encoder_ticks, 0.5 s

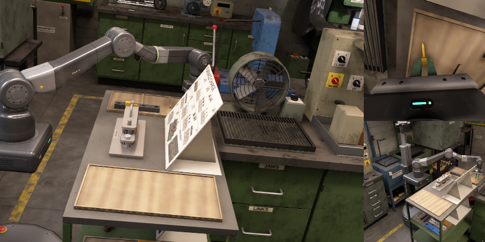R joints -31 75 18 0 87 102, 745 338 24, 0 -1 -100, -95 -32 0, 13. Torso joints 480. Base. Camera 540 -1416 737, 9 91 -41, 99 -3 13
1693,2900,2251,2045,3043,3213,13,480,0,0,2048

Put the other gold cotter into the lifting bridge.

1689,2870,2275,2045,3049,3206,7,480,0,0,2048
